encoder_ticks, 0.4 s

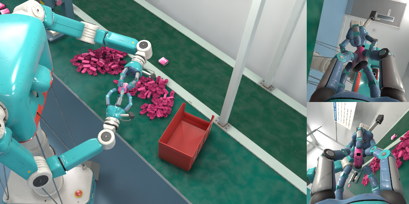R joints 16 1 -28 86 110 -44 103, 418 88 179, 21 95 24, -24 29 -93, 46, tips 0 -30 123, 29 0 123, 0 29 123, -29 0 123. L joints 37 33 -28 75 -55 87 -28, 430 122 183, -36 -92 -17, 75 -39 54, 31, tips 0 22 121, 8 0 121, 0 -23 122, -17 0 125. Torso joints 449. Camera 539 -938 1376, 1 64 -77, 100 2 3
2227,2059,1727,3024,3305,1543,3222,46,0,-30,123,29,0,123,0,29,123,-29,0,123,2466,2427,1726,2903,1419,3044,1725,31,0,22,121,8,0,121,0,-23,122,-17,0,125,449

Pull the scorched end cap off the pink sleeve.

2227,2059,1727,3023,3305,1541,3221,36,0,-22,123,21,0,123,0,21,123,-22,0,123,2470,2424,1725,2893,1423,3052,1715,16,0,4,112,-12,1,108,-4,5,107,20,1,95,449
